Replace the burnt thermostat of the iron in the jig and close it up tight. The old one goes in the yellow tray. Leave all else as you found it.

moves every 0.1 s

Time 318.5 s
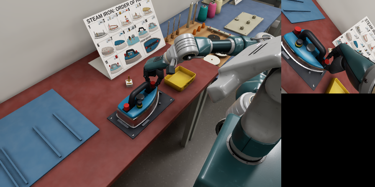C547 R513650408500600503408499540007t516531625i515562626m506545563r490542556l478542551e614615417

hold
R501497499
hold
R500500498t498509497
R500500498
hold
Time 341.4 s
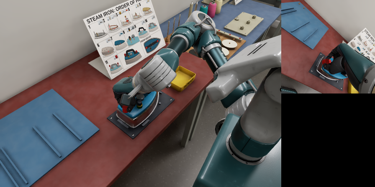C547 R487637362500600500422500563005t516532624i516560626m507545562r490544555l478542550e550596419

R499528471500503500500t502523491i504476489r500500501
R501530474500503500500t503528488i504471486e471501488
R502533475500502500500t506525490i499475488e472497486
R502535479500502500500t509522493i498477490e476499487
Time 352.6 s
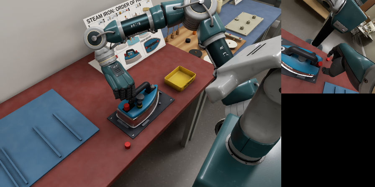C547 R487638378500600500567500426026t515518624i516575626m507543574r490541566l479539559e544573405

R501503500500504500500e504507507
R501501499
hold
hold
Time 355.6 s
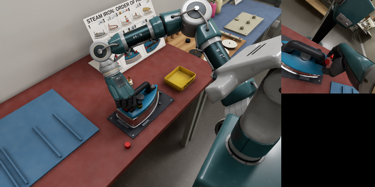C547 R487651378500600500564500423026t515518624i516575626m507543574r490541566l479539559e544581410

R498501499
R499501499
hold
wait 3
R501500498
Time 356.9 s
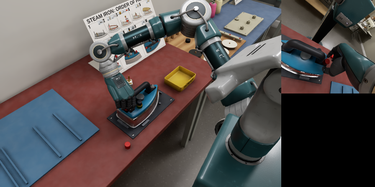C547 R487651378500600500564500423021t515522624i516572626m507543574r490541566l479539559e544581410

Rt500504500i500494500
Ri500494500
Rt500504500i500494500
Rt500504500i500494500
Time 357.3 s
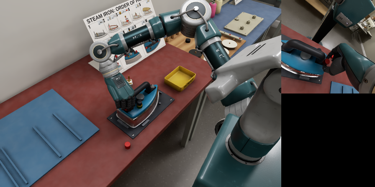C547 R487651378500600500564500423013t515526624i516565626m507543574r490541566l479539559e544581410

Rt500504500i500494500
Rt500504500i500499499
Rt500504500
Rt500504500
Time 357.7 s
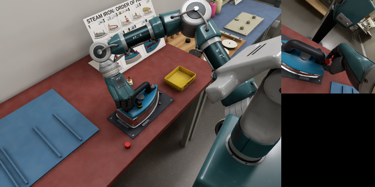C547 R487651378500600500564500423008t515530624i515563626m507543574r490541566l479539559e544581410

Rt500504499i501492499
Rt501508497i502487497m500500497r500500497l500500498
Rt501513496i503482495l501500497
Rm500500497r500500497
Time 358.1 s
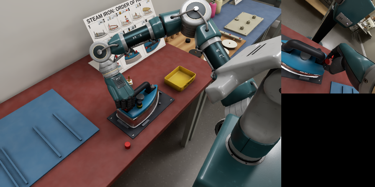C547 R487651378500600500564500423006t516531624i516561626m507543572r490541564l479539558e544581410

Rm500500497r500500497l501501497
Rm500500497r500500497
Rm500500497r500500497l500500498
Rm500500497r500500497l500500498
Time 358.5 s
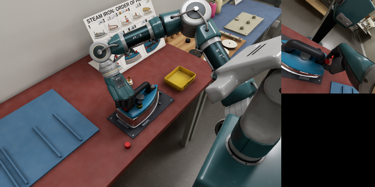C547 R487651378500600500564500423006t516531624i516561626m507543568r490541560l479540555e544581410

hold
Rm500500497r500501498l500501498
hold
hold
R500499498m500501498r499501499l500501499
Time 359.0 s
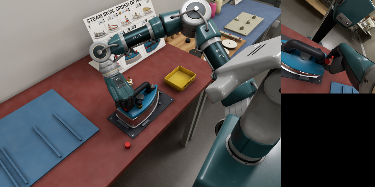C547 R487651378500600500564500423006t516531624i516561626m507544564r490542557l479541552e544581410

hold
hold
Rm500501499r500501499
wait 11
R500500499500496500500
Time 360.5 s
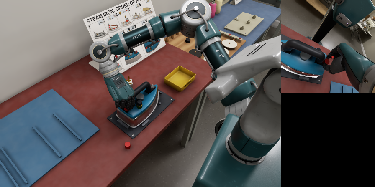C547 R487651378500600500564500423007t516531624i516561626m507545562r490543556l478542551e544581410

R501500499500490500500
R500499499500486500500
R500500499500484500500
R500500499500484500500
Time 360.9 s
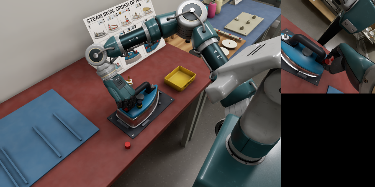C547 R487651378500600499579500438007t516531624i516561626m507545562r490543556l478542551e540582409

R501499499501485500500
R501500498501485500500
R500500498500484500500
R500499499500484500500
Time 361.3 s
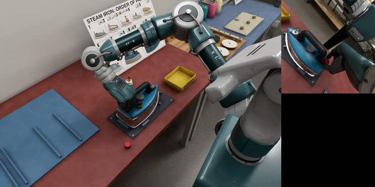C547 R487651378500600499591500458007t516531624i517561626m507545562r490543556l478542551e537582407

R500499499500485500500
R500500498501485500500
R500500499501484500500
R500499499500484500500
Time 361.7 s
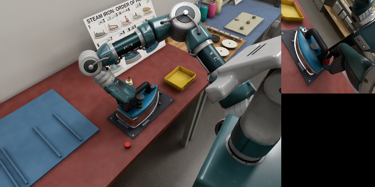C547 R487651378500600499598500481007t516531624i517561626m507545562r490543556l478542551e534582405

R500499498500485500500
R500500498500485501500
R500500499500485501500
R500499499501485500500
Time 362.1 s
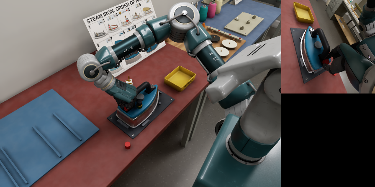C547 R487651378499600499600501503007t516531624i517561626m507545562r490543556l478542551e533582405

R500499499501485500500
R500499498500488500500
R500500498500494500500
R500500499
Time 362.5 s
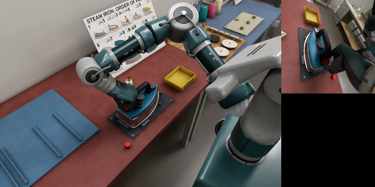C547 R487651378500600499599500517007t516531624i516561626m507545562r490543556l478542551e532582404

hold
hold
R500499499500492500500
R500499499500477501500
R500500499501466501500
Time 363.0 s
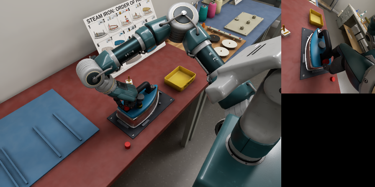C547 R487651378500600499595501532007t517531624i516561626m507545562r490543556l478542551e532582404

R501500499501462500500
R500500500500461500500
R500500501500461500500t497513496i502485495
R499501500500515500500
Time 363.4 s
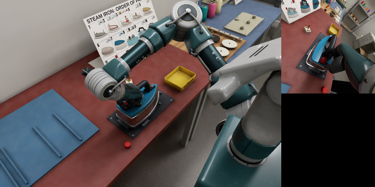C547 R488650377500600500563500577000t516539622i517552623m507545562r490543556l478542551e534580404

Rt500506498
hold
R498501501t503504499i501492497
hold
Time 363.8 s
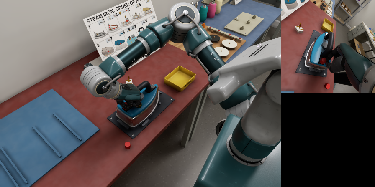C547 R488651377500600500582500557000t512543621i517551623m507545562r490543556l479542551e532582404

R500500499500500500500t503502500i501494498m500500501r500500501
Rt503495501i500502500m500499505r500499504l500499503
Rt503488503i499511502m500497508r500498508l500498504
Rt503487503i498514502m499499507r500500507l500497506
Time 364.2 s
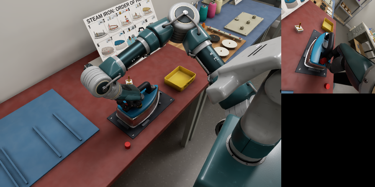C547 R488651376500600499582500557000t512539622i517554624m507543567r490542560l479541554e532582404

Rt504487503i498513502m499500506r500499505l500498506
Rt502494501i499510501m500501505r500499503l500500504
Rt500498500i499508500m500500502
R502499501t499501500i499507500m500500501
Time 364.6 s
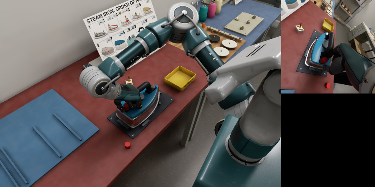C547 R488651376500600500582500557012t516527625i515565625m506544574r490540566l479539559e532582404

hold
Rt500501500
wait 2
Ri500502501
hold
Ri500501501
Ri501500500
hold
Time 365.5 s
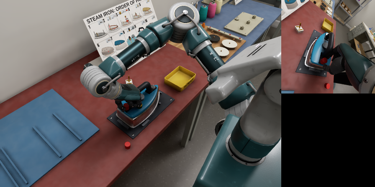C547 R488651376500600500582500557011t515529624i515566626m506544574r490540566l479539560e532582404

Ri501500500
Ri501500500
Ri500499500
R500500501500507500500
R499500502500519500500
R498500502500528499500
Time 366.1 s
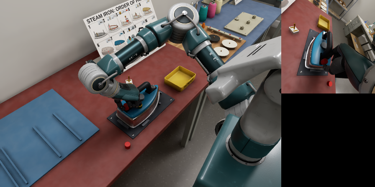C547 R488651377500600500591500541011t515528624i515565626m506543574r490540566l479539560e532583404

R499500501500531499500
R500500501500531500500
R501500501500531500500
R501499497500488500500
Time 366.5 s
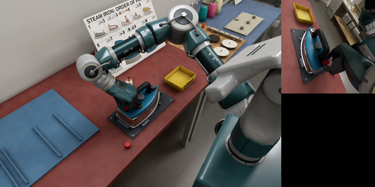C547 R487651378500600500600500502012t514527625i515565626m506543574r490540566l479539560e533585406

hold
R500499496
hold
hold
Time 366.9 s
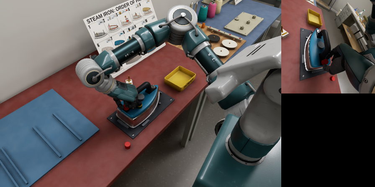C547 R487651378500600500597500523011t515528625i515565626m506543574r490540566l479539560e532585405

R501500499500498500500t500495500i500505500e499495497
R501499498500496500500t500488500i500510500
R500499498500496500500t500490500e499494496
R500500499500496500500t500495500
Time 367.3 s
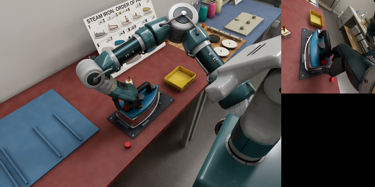C547 R487651378500600500596500528026t515518625i515575626m506543574r490540566l479539560e532582404

R500500499501496500500e499495496
R500499498501496500500
R500499498500496500500e500494496
R501500499500496500500
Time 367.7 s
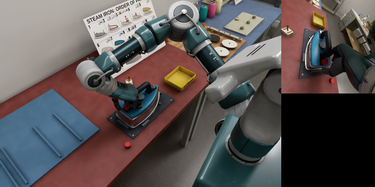C547 R487651378500600500594500534026t515518625i515575626m506543574r490540566l479539560e531580402

R501500499500496500500e500495497
hold
R500499498
hold
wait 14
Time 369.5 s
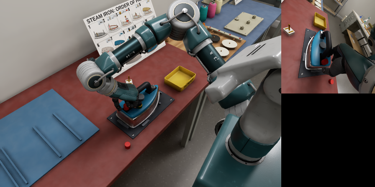C547 R487651377501600500593500536026t515518625i515575626m506543574r490540566l479539560e531578401

R500500499500505500500
R500500500500515500500
R500500500500522500500
R500499500500524500500
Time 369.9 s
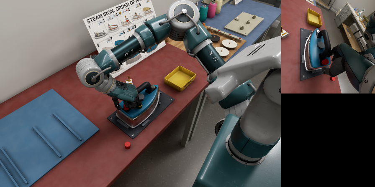C547 R487651378500600500598500518026t515518625i515575626m506543574r490540566l479539560e532580402

R500499500500524500500
R500500500500524500500
R499500499500524500500
R500499499500523500500
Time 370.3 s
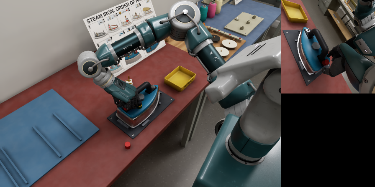C547 R487651378501600500598499482026t515518625i515575626m506543574r490540566l479539560e534581404

R500499499500523500500
R500500499500518500500
R500500499500509500500
hold
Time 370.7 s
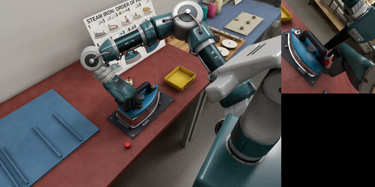C547 R487651378501600499590499457026t515518625i515575626m506543574r490540566l479539560e536582407

hold
hold
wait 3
Rt500507500i500494500
hold
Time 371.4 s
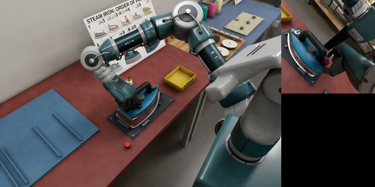C547 R487651378501600499591499458021t515521625i515572626m506543574r490540566l479539560e536582407

Rt500507500i500494500
Rt500505500i500494500
Rt500505500i500494500
Rt500505500i500494500
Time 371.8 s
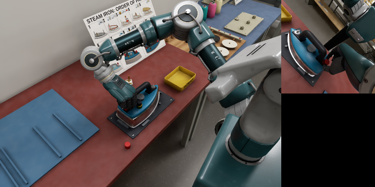C547 R487651378501600499591499458011t515528625i515565626m506543574r490540566l479539560e536582407

Rt500505500i500494500
Rt500500499i501494500
Ri501493500
Rt500506498i501495498
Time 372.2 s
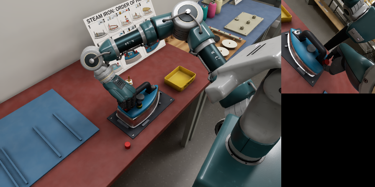C547 R487651378501600499591499458009t515528624i516560627m506543574r490540566l479539560e536582407

Rt501512498i502490496m500500498r500500498l500500498
Rt501517496i502486494m500500497r500500497
Rt501516496i502485495m500500497r500500497l501500497
Rm500500497r500500497
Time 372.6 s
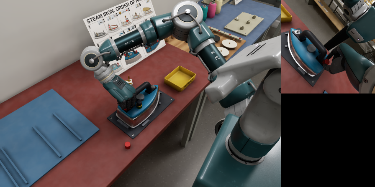C547 R487651378501600499591499458006t515531624i516560626m506544571r490540563l479539557e536582407

Rm500500497r500500497l501501498
Rm500500497r500500497l500500498
hold
Rm500500497r500501497l500500498
hold
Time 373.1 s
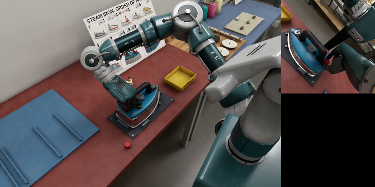C547 R487651378501600499591499458006t515531624i516560626m506544567r490541559l479540554e536582407

Rm500500497r500501497l500501498
hold
Rm500500497r500501498l500501498
hold
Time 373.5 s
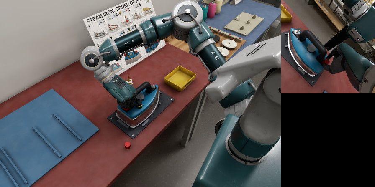C547 R487651378501600499591499458006t515531624i516560626m506544564r490542556l479541551e536582407

hold
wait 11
R500499498500498500500
R500499498500493500500
R500499498500490500500
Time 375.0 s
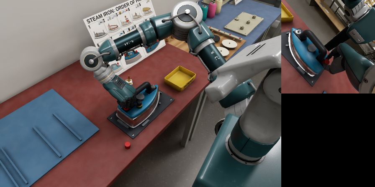C547 R487651378501600499592499462006t515531624i516560626m506544563r490542556l479541551e536582406

R500499498500489500500
R500499499500489500500
R501499499500489500500
R501499498501489500500
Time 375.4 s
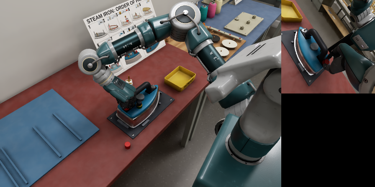C547 R487651378501600499597499477006t516531625i515560626m506544563r490542556l479541551e534582405

R500499498501489500500
R500499499500489500500
R501499499500490500500
R500499498500490501500
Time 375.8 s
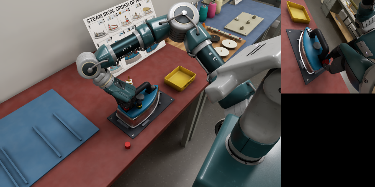C547 R487651378501600499600499493006t516531625i515560626m506544563r490542556l479541551e533582404

R500499498500489501500
R500499499500489500500
R500499498501489500500
R500499498501489500500
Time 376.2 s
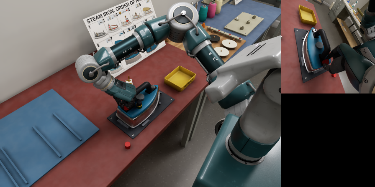C547 R487651378501600500600499510006t516531624i515560626m506544563r490542556l479541551e532582404

R500499498500489500500
R501500499500490500500
R501499499500490500500
R500499499500489500500
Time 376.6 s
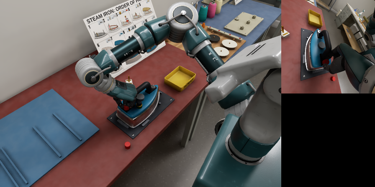C547 R487651378501600499597499525006t516531625i515560626m506544563r490542556l479541551e531581403

R500499499500489501500t499515495m500501500r499501500l500501500
R500499499501489501500
R500500499501489500500t498515495i503484494r500501500
R500500499500489500500
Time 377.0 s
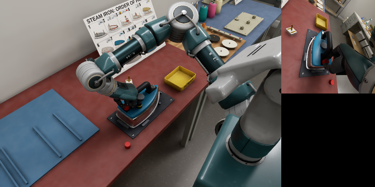C547 R487651378501600500591499541002t516534624i516558625m507545563r490543556l478542551e531581403

R500500500500489500500
R500500500500491500500
Rt502512496i502487495
hold
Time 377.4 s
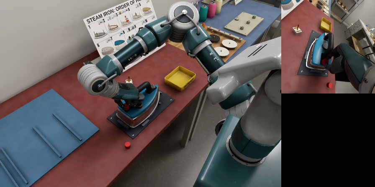C547 R487650378501600501586499551001t513535623i516557625m507545563r490543556l478542551e531581403

hold
R500500499500500500500t502506499i501493498
Rt499500500i501500500
Rt500499500i500501500
Rt500498500i500502500
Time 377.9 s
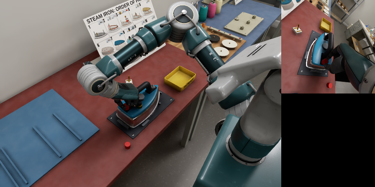C547 R487650378501600501586499552003t513534623i516559625m507545563r490543556l478542551e531581402

Ri500502500
Rt501497500i500503500
Rt501491501i500511500m500498503r500498503l500498502
Rt501486501i499519500m500498505r500499503l500499503
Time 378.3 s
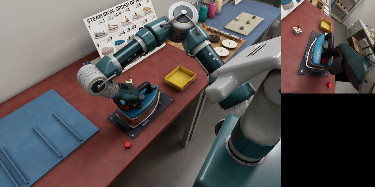C547 R487650377501600501586499552007t514530624i516561625m507544564r490543556l478542552e531581402

Ri499521499m500499508r500498506l500498505
Rt501494500i500520499r500499503l500499504
Rt501498500i501516499m500501505r500499505l501499504
Rt501499500i502511500m500500503r500499504l501499503
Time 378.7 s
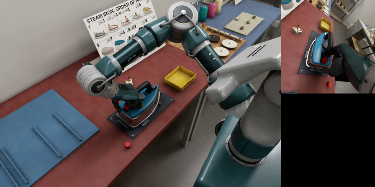C547 R487650377501600501586498551027t515519624i514580624m507543572r490541562l478540557e531581402

Rr500499504
Ri502502501r500500502l500500501
Ri502500502l500500501
Ri503498502m500500501
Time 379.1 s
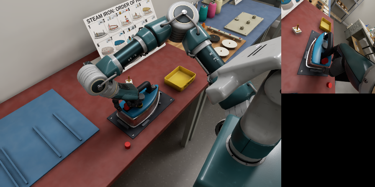C547 R487650377501600501586499551029t515519624i514582625m507543574r490540566l479539559e531581402

Ri503497501
Ri503496501
Ri503495501
Ri503494501
Ri503494500
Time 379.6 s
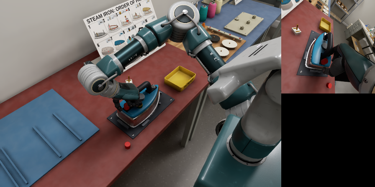C547 R488650378501600501586499551028t515519624i514580626m507543574r490540566l479539560e531581402

Ri503493500
Ri503493500
Ri502493500
hold
Ri502493499
Ri502492499
R499500499
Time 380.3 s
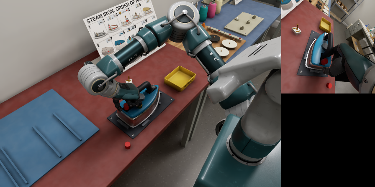C547 R488650378501600501586498551026t515519624i515577626m507543574r490540566l479539560e531581402

Re501495497
Ri501492499
hold
hold
hold
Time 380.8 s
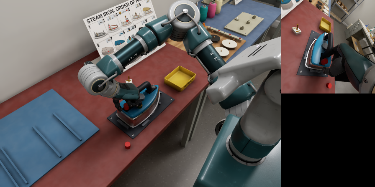C547 R488650378501600501586499551026t515519624i515575625m507543574r490540566l479539560e531579402

R498499499500507500500
R499499500500519500500
R500500501500528500500
R501500498500491500500
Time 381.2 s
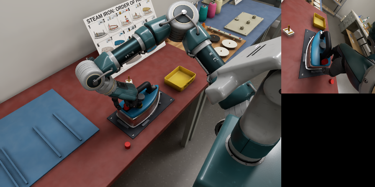C547 R487650378501600500596499529023t515519624i516570625m507543574r490540566l479539560e531580402

Ri501500500
Ri501501501
Ri500502501
Ri500502501
